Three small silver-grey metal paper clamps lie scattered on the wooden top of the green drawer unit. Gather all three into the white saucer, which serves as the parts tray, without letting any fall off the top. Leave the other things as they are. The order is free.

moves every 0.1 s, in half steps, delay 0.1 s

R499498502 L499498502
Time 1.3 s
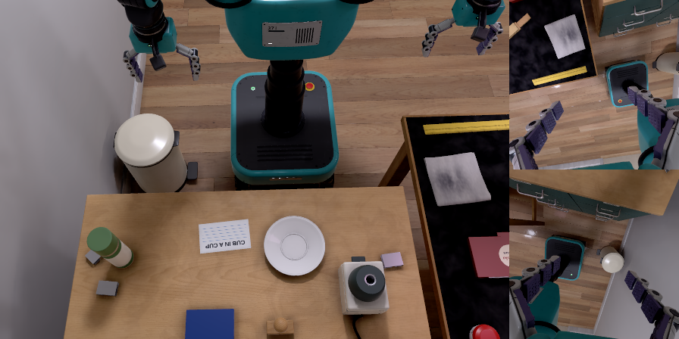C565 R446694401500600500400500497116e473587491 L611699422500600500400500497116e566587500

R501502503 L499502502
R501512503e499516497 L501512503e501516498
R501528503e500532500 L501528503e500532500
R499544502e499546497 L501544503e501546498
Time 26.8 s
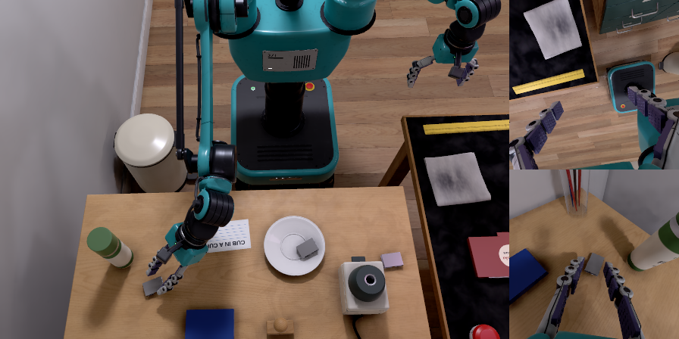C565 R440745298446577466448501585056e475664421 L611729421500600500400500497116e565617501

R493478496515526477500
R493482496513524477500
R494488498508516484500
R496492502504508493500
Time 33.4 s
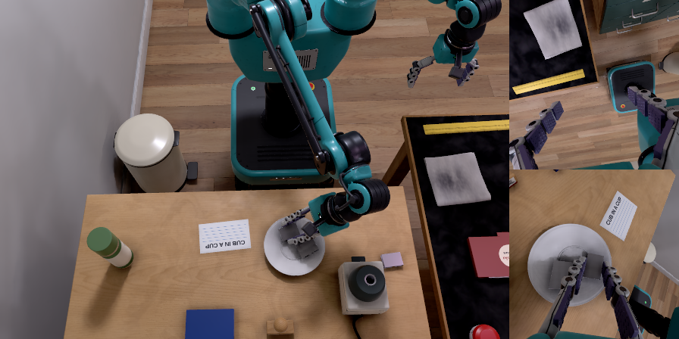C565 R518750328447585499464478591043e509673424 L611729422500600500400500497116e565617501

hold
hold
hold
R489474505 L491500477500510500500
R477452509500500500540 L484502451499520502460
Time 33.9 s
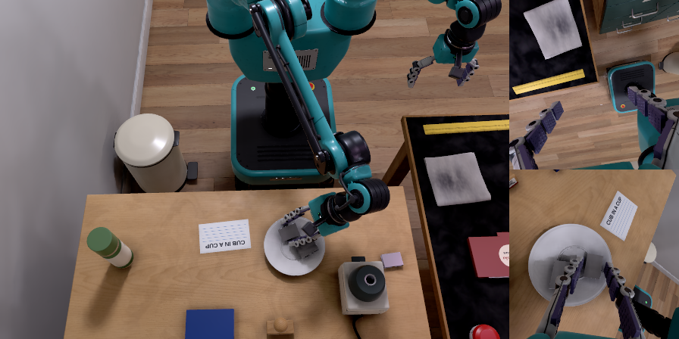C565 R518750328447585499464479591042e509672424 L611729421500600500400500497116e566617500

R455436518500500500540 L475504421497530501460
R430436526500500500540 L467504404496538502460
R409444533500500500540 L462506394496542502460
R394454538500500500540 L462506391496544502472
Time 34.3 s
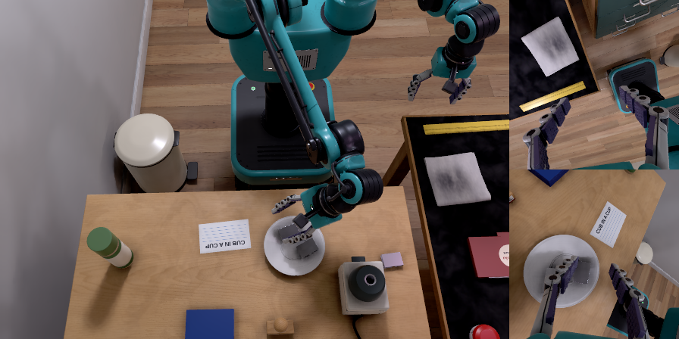C565 R509740331447585498464479591086e503659429 L607731407499600499401499517076e571618488

R387462540502500501524 L463506389496544502500
R386466542 L463506389496544502500
R386466542 L464506388495544504500
R384468541 L465506386495544504500
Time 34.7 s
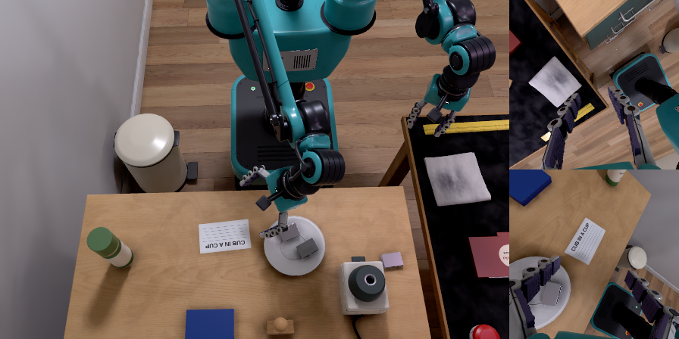C565 R489733338447585499463478591116e493645437 L601733387497600499410498543055e574622473

R384468541 L465506386495544504500
R387472540 L465506386496544502500
R395472539 L467506387494542501500
R406474536 L466506389494542501500
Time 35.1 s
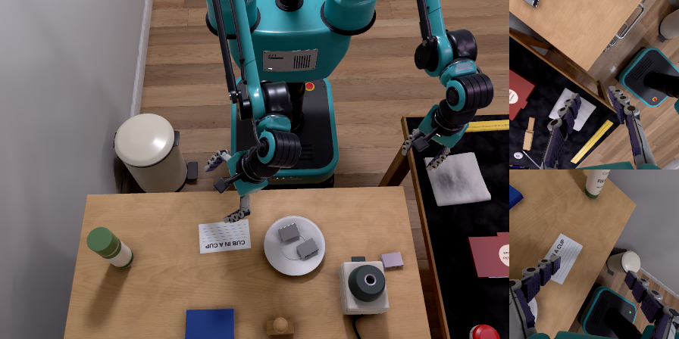C565 R466728346447585499463478590116e484636444 L594735363495600498427498569055e575629458

R422476530 L466508389493544503500
R437480526 L466510389495544504500
R461486515500500500500 L467512390495544504500
L466510391496544502500
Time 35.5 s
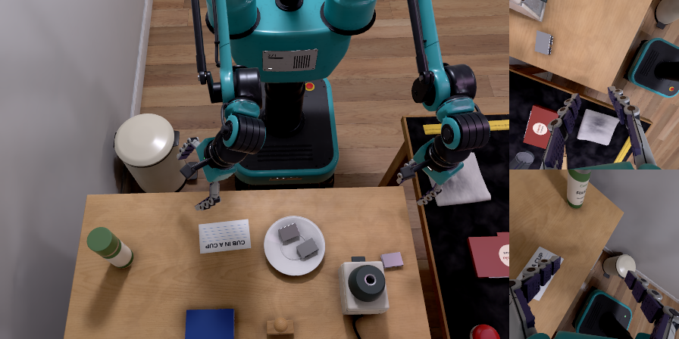C565 R455725350447585499463478590116e480632449 L588737345492600498446498584055e575640443

L468510393494544501500
L468508393494542501500
L472510400496538502500
L478510414496534502500
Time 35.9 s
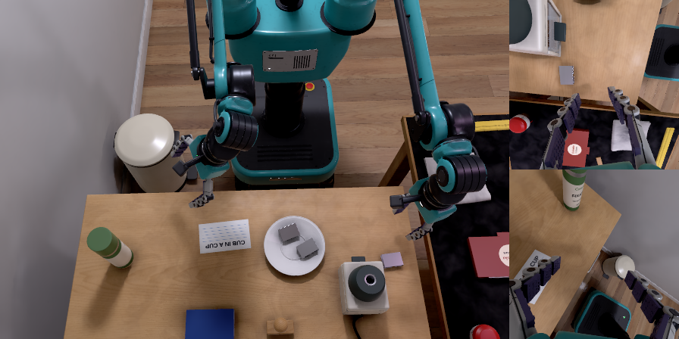C565 R454724350447585499463478591116e480632450 L581739323491600499473499596055e574657428

L483512431496524502500
L487510451496514502500
L493506474
L497502491497502501500
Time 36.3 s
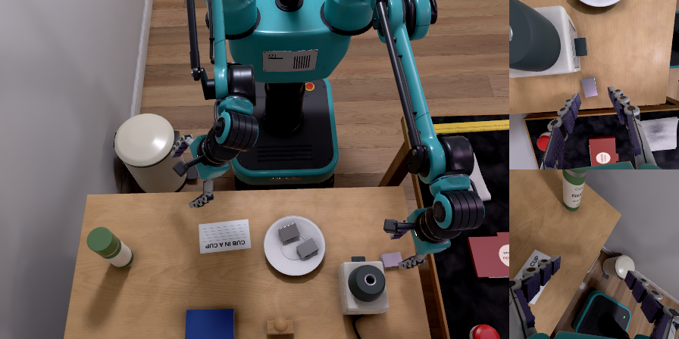C565 R454724350447585499463478590116e480632450 L579742313489599499485499599055e574674420

L500498500
hold
hold
hold
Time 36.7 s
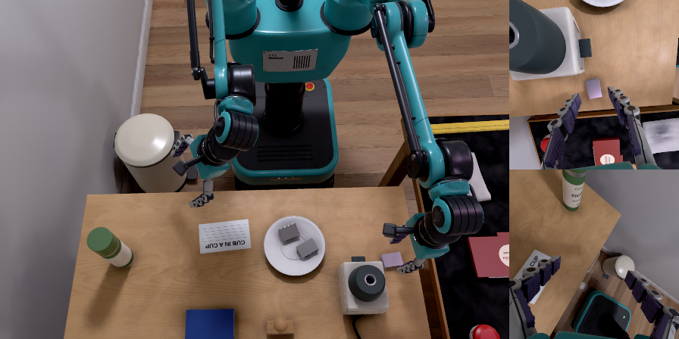C565 R454724350447585499464478591116e480632450 L579742312489599498485500599055e574674420

hold
L501494503
L501492506
hold
hold
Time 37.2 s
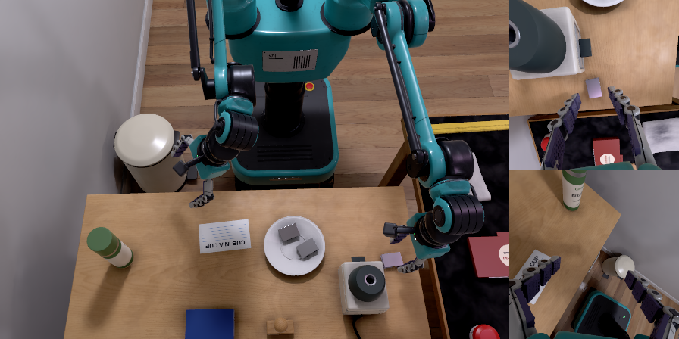C565 R454724350447585499464478591116e480632450 L579742313489599498485500599055e574673420

hold
L496514502
L493532503
L492544502
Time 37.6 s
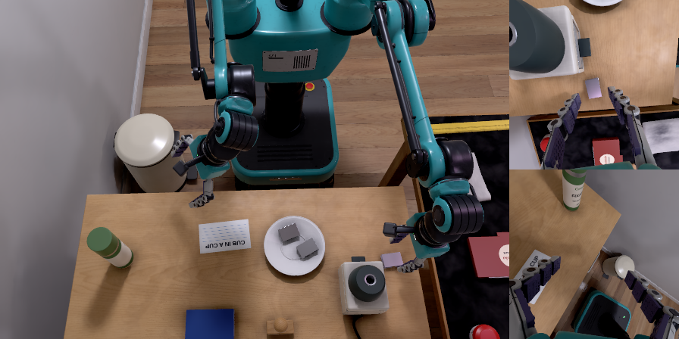C565 R454724350447585499464478591116e480632450 L578745313489599498485500599055e574673420

L492544502
R501496503 L494536501
L496528502
hold
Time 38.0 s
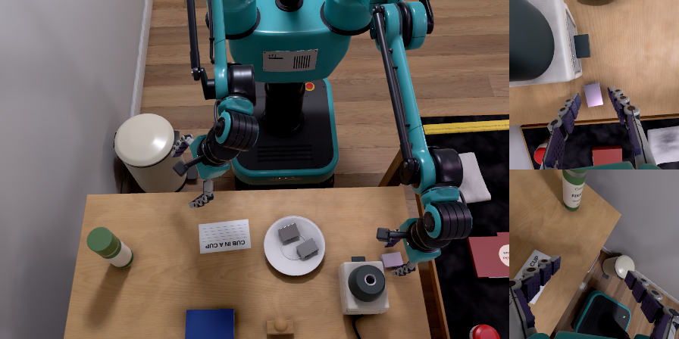C565 R454724350447585499464478591116e480632450 L577752312489599498485500599055e573675419

L499504504
L501498503
L501496503500500500494
hold
hold
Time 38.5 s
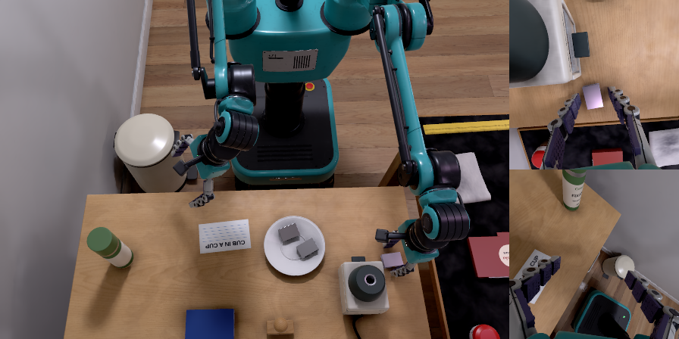C565 R454724350447585499464478591116e480632450 L578753313489599498485500599050e573675419

hold
L499498502498500499475
hold
hold
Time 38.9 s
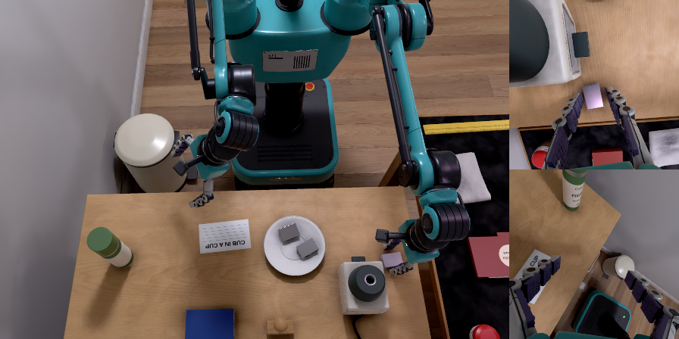C565 R454724350447585499464478591116e480632450 L578753313489599498485500599031e573675420

L499496502
hold
hold
L499472504500500500490
L497450508499498502500
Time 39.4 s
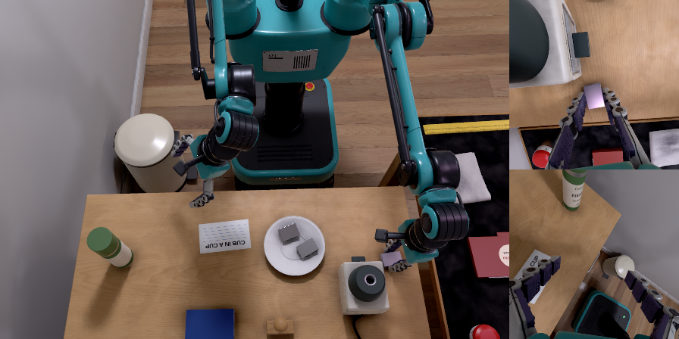C565 R454724350447585499464478590116e480632450 L577751313489599498485500599031e573674420

L491434528499488504500
L482436548497476508500
L453450557495466511500
L420466552494464513500
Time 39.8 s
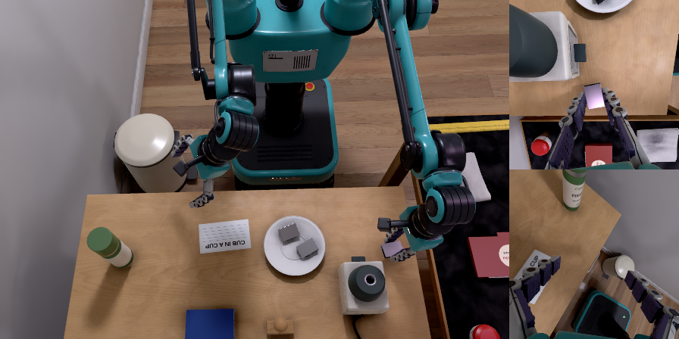C565 R454724350447585499464478591116e480632450 L574742319486599494473502596031e572659427

L393478539496464514500
L381486527497466512500
L379490513497468512500
L381496503496472509500
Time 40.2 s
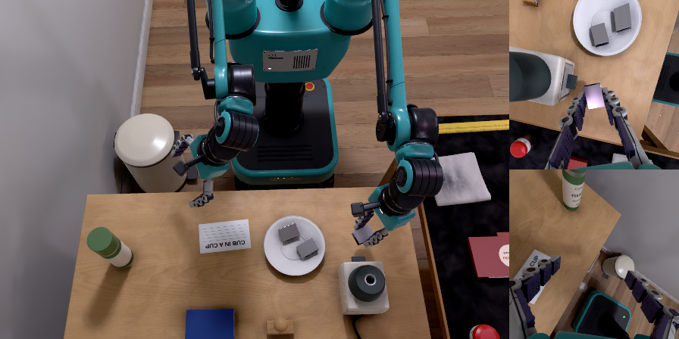C565 R454724350447585499464478591116e480632450 L554739324481597488452502588031e565648435

L382502487498482506500
L385508474
L388510467
L394510468499500502500
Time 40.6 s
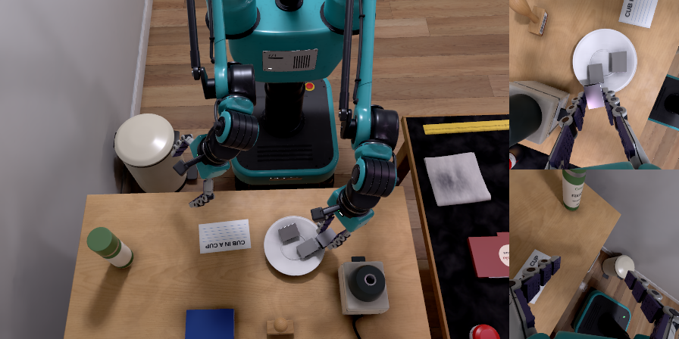C565 R454724350447585499463478590116e480632450 L533741321479597486446501584031e557652432

L404504475
L418500482
L434498488
L451498491
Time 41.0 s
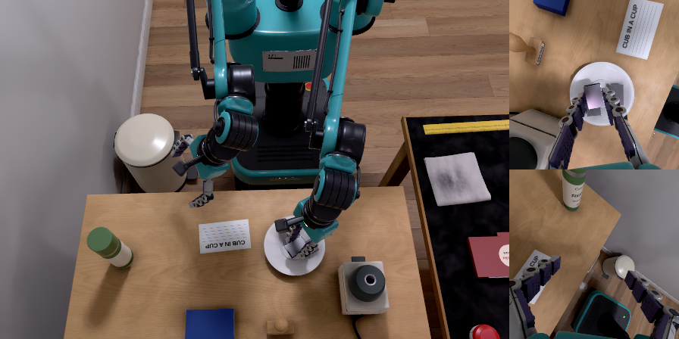C565 R454724350447585499463478591116e480632450 L517742316479597486446501584031e550658428

L472498496
L488498499
hold
L501496503
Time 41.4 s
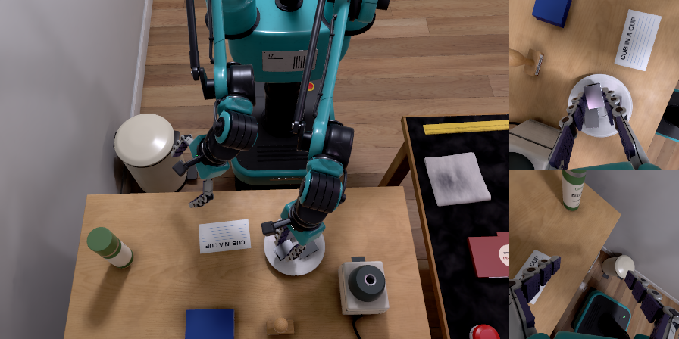C565 R454724350447585499464478591116e480632450 L513742316479597485446501584031e549660428

hold
L502500501
L503516502
L502534504
L504540505
